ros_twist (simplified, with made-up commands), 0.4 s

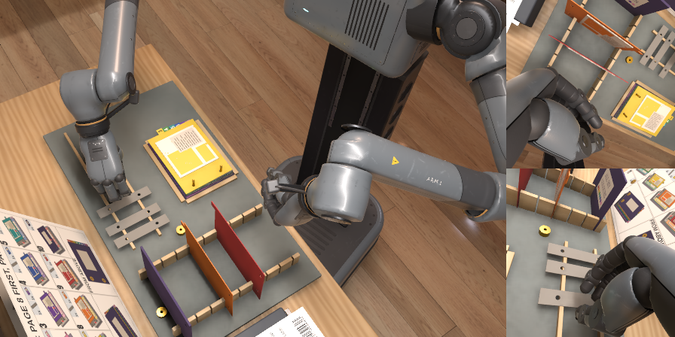R 538 -208 64, -14 5 -99, 65 76 -5, 14, tips 17 32 124, 25 63 124, 6 62 124, -13 40 66. L 432 85 257, -50 -79 -36, -34 -20 92, 5, tips 17 -36 124, 24 -58 124, 6 -58 124, -14 -58 121. Camera 903 357 1091, -47 -31 -83, -63 77 6

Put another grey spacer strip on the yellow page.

right_twist: {linear: {x: 0.030, y: 0.020, z: -0.017}, angular: {x: -0.07, y: -0.28, z: 0.51}}
right_gripper: {position: 0.014}
right_thumb: {thumb_x: 0.000, thumb_y: 0.000, thumb_z: 0.000}
right_index: {index_x: 0.000, index_y: 0.000, index_z: 0.000}
right_middle: {middle_x: 0.000, middle_y: 0.000, middle_z: 0.000}
right_ring: {ring_x: 0.000, ring_y: 0.000, ring_z: 0.000}
left_twist: {linear: {x: 0.000, y: 0.000, z: 0.000}, angular: {x: 0.00, y: 0.00, z: 0.00}}
left_gripper: {position: 0.005}
left_thumb: {thumb_x: 0.000, thumb_y: 0.000, thumb_z: 0.000}
left_index: {index_x: 0.000, index_y: 0.000, index_z: 0.000}
left_middle: {middle_x: 0.000, middle_y: 0.000, middle_z: 0.000}
left_ring: {ring_x: 0.000, ring_y: 0.000, ring_z: 0.000}
